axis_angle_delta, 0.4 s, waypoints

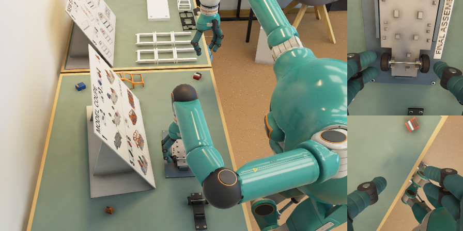R 337 -327 179, 0 0 -100, -87 -50 0, 45, tips 0 -32 145, 12 30 146, -12 30 146. L 453 58 44, -1 1 -100, -100 -1 1, 70, tips 0 44 146, 12 -43 147, -12 -43 147. Base. Camera 556 928 1002, -6 -74 -67, -100 8 1

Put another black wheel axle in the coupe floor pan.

right position: 0.0 0.0 0.0; gripper: 4.5; thumb: 0.0 0.0 0.0; index: 0.0 0.0 0.0; middle: 0.0 0.0 0.0
left position: -0.8 3.8 4.5; rotation: 0.02 -1.00 0.06 0.1; gripper: 7.6; thumb: 0.0 0.3 0.0; index: 0.0 -0.4 0.0; middle: 0.0 -0.4 0.0
